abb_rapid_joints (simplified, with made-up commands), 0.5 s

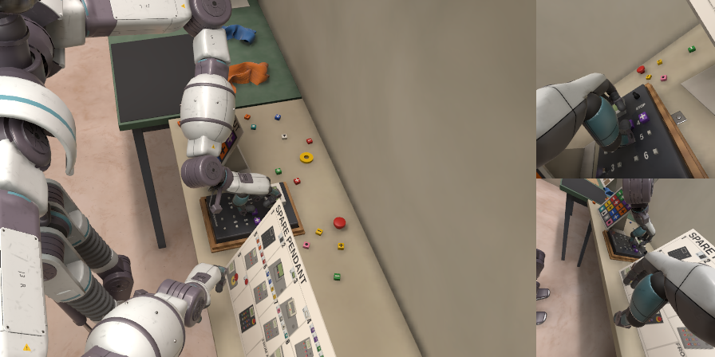R joints 31 90 -74 133 49 -16 3, 310 -294 877, 4 5 -100, 58 81 6, 70, tips 21 13 153, 30 103 155, 6 104 155. L joints 85 21 -127 117 17 -88 123, 513 -5 836, 18 9 -98, -98 -8 -18, 11, tips 24 -36 133, 26 -80 135, 9 -54 90. Torso joints 569. Base. Camera 275 -1005 2094, 17 65 -74, 97 -24 1
T_ROB_R: MoveAbsJ [31.0,89.7,-73.6,133.4,49.3,-16.3,2.7], v10, fine, tool0;
T_ROB_R: g_MoveTo 69.9;
T_ROB_R: Set_thumb [21.3,13.1,153.3];
T_ROB_R: Set_index [29.8,103.3,154.9];
T_ROB_R: Set_middle [5.8,103.6,154.5];
T_ROB_L: MoveAbsJ [84.6,20.7,-126.5,116.5,17.3,-88.4,123.3], v10, fine, tool0;
T_ROB_L: g_MoveTo 10.6;
T_ROB_L: Set_thumb [24.2,-35.8,133.1];
T_ROB_L: Set_index [26.0,-80.0,134.9];
T_ROB_L: Set_middle [8.6,-53.7,89.5];
Set_torso [569.5];
Set_base [0.0,0.0,0.0];

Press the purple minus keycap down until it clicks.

T_ROB_R: MoveAbsJ [31.1,89.6,-73.6,133.3,49.6,-16.5,2.5], v10, fine, tool0;
T_ROB_R: Set_thumb [21.4,12.8,153.3];
T_ROB_R: Set_index [29.8,103.5,154.9];
T_ROB_R: Set_middle [5.8,104.0,154.5];
T_ROB_L: MoveAbsJ [83.2,22.6,-126.4,115.2,13.7,-84.5,125.2], v30, fine, tool0;
T_ROB_L: g_MoveTo 10.3;
T_ROB_L: Set_thumb [24.3,-36.0,133.1];
T_ROB_L: Set_index [25.8,-80.0,134.9];
T_ROB_L: Set_middle [8.7,-54.4,92.7];
